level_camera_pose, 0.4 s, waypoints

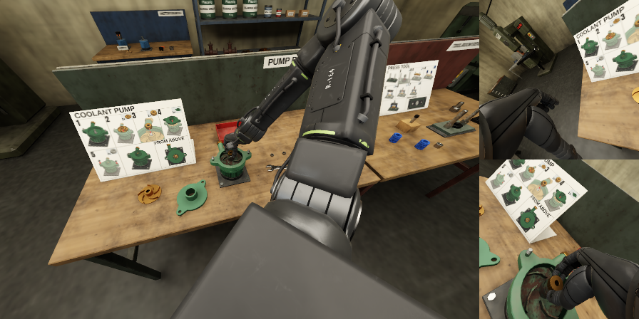R -36 465 463, -7 100 -4, -56 0 83, 19, tips 12 21 104, 20 53 105, 5 53 105, -8 33 50, -18 33 45. L -477 293 121, 0 100 0, 83 0 -57, 81, tips 13 10 103, 18 -89 104, 3 -90 105, -11 -90 102, -24 -88 86. Base. Head -56 48. Camera 599, 0 74 67, 100 0 0
R491616366493600496444500583019t500500500i500500500m500500500r500500500l500500500 L381573280500600500583500443081t500500500i500500500m500500500r500500500l500500500 B500500500 E500500

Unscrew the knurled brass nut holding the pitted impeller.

R491616365500600503400500501005t503517496i499494498m500494498r500501498l500501499 L381573280500600500583500444081 E501500
